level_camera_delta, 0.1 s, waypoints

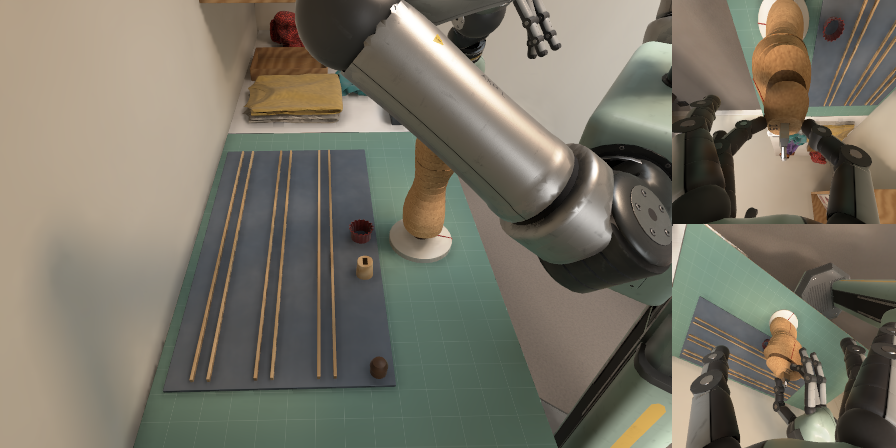R 310 320 884, 1 100 -1, 65 -2 -76, 126, tips 0 -76 145, 23 102 130, 0 74 147, -23 102 129. L 203 415 796, 0 89 45, -100 -4 8, 38, tips 0 29 145, 23 -77 145, 0 -26 146, -23 -77 145. Base. Camera 1575, 0 67 74, 100 0 0

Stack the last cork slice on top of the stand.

R500500500500500500500t500500500i500502498m500500500r500500501 L500513500500501501484t500493498i500499500m500512497r500500500 B500500500
